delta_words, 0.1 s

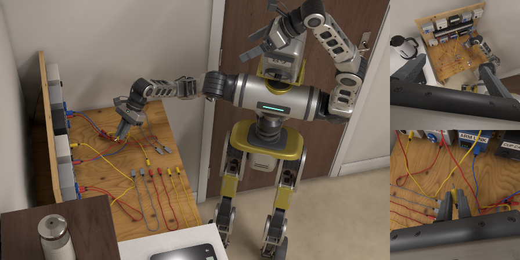R -221 1482 1413, -41 81 -41, -71 0 71, 11. L 196 911 1232, -73 67 14, 29 12 95, 110. Base. Camera 1646, 3 71 70, 100 -5 0

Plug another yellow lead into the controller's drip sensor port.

R left 53 up 3 away 11 cw 16 close 11 L right 0 B500500500
